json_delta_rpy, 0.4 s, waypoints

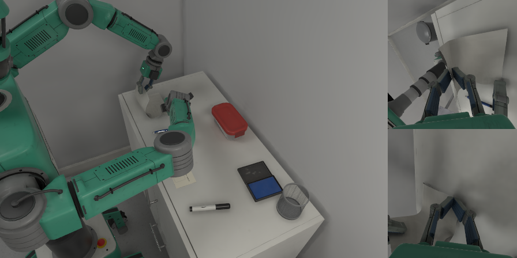R 592 130 834, 13 65 -75, -15 -73 -66, 0. L 519 216 909, -47 7 -88, 87 -13 -47, 2. Base. Camera 161 -704 1709, 38 56 -73, 83 -56 1

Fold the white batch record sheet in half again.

{"right": {"position": {"x": -0.7, "y": -0.2, "z": -4.7}, "rotation": {"roll": -0.6, "pitch": 0.3, "yaw": -0.6}}, "left": {"position": {"x": 17.8, "y": -3.1, "z": -6.2}, "rotation": {"roll": 1.4, "pitch": 10.1, "yaw": 0.1}, "grip": 0.00}, "base": {"forward": 0.1, "left": 0.1, "turn_left": 0.0}}
